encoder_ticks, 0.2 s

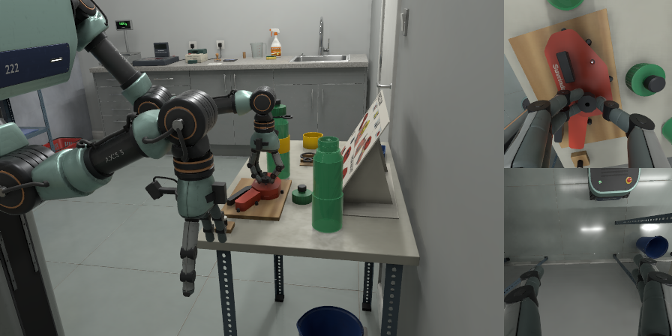R joints 27 0 88 0 -115 -90, 544 -237 163, 0 0 -100, 0 100 0, 126, tips 0 -75 146, 12 74 147, -12 74 147. L joints 25 13 71 12 -97 157, 546 341 67, -1 0 -100, 95 -32 -1, 16, tips 0 18 145, 12 -14 146, -12 -16 147. Torso joints 835. Base. Camera 755 -786 536, -20 91 -36, 98 20 -5
2357,2048,3048,2047,740,1024,126,0,-75,146,12,74,147,-12,74,147,2333,2198,2860,2184,944,3837,16,0,18,145,12,-14,146,-12,-16,147,835,0,0,2048

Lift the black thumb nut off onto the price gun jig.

2356,2048,3048,2047,740,1024,126,0,-75,146,12,74,147,-12,74,147,2332,2200,2866,2186,938,3837,1,0,1,137,12,1,140,-12,0,140,835,0,0,2048
